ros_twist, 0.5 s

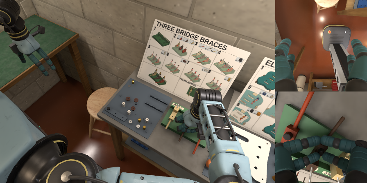R 463 -385 890, 0 0 -100, -53 85 0, 0, tips 19 -7 108, 19 6 108, -19 10 109, -19 -10 109. L 318 250 1047, 0 0 -100, 0 -100 0, 112, tips 19 66 131, 19 -66 131, -19 -66 131, -19 66 131. Base. Camera 93 -344 1553, 51 29 -81, 52 -86 2

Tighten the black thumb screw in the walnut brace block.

right_twist: {linear: {x: 0.005, y: 0.037, z: 0.000}, angular: {x: 0.00, y: 0.01, z: -2.06}}
right_gripper: {position: 0.000}
right_thumb: {thumb_x: 0.000, thumb_y: 0.002, thumb_z: -0.001}
right_index: {index_x: 0.000, index_y: -0.003, index_z: -0.002}
right_middle: {middle_x: 0.000, middle_y: -0.003, middle_z: -0.004}
right_ring: {ring_x: 0.000, ring_y: 0.004, ring_z: -0.004}
left_twist: {linear: {x: 0.000, y: 0.000, z: 0.000}, angular: {x: 0.00, y: 0.00, z: 0.00}}
left_gripper: {position: 0.112}
left_thumb: {thumb_x: 0.000, thumb_y: 0.000, thumb_z: 0.000}
left_index: {index_x: 0.000, index_y: 0.000, index_z: 0.000}
left_middle: {middle_x: 0.000, middle_y: 0.000, middle_z: 0.000}
left_ring: {ring_x: 0.000, ring_y: 0.000, ring_z: 0.000}
cmd_vel: {linear: {x: 0.000, y: 0.000}, angular: {z: 0.000}}
